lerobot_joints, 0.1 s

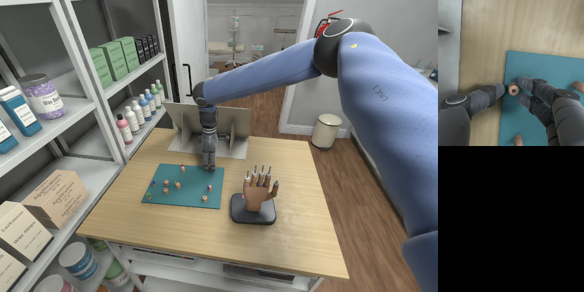R joints 104 9 -125 82 -61 22 -12, 842 16 915, -6 0 -100, -99 9 6, 22, tips 0 -23 177, 15 22 178, -15 22 178. Torso joints 740. Camera 145 -6 1568, 79 -2 -62, -3 -100 0
{"j1.pos": 104.3, "j2.pos": 9.2, "j3.pos": -124.6, "j4.pos": 81.6, "j5.pos": -60.9, "j6.pos": 21.5, "j7.pos": -12.5, "grip.pos": 14, "thumb_x.pos": 0.0, "thumb_y.pos": -22.5, "thumb_z.pos": 177.0, "index_x.pos": 15.2, "index_y.pos": 21.6, "index_z.pos": 178.1, "middle_x.pos": -15.2, "middle_y.pos": 21.5, "middle_z.pos": 178.1, "t1.pos": 739.7}

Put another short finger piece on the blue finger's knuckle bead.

{"j1.pos": 104.4, "j2.pos": 9.2, "j3.pos": -124.6, "j4.pos": 81.6, "j5.pos": -60.9, "j6.pos": 21.6, "j7.pos": -12.5, "grip.pos": 7, "thumb_x.pos": 0.0, "thumb_y.pos": -16.5, "thumb_z.pos": 177.0, "index_x.pos": 15.2, "index_y.pos": 16.6, "index_z.pos": 178.1, "middle_x.pos": -15.2, "middle_y.pos": 16.5, "middle_z.pos": 178.1, "t1.pos": 739.7}
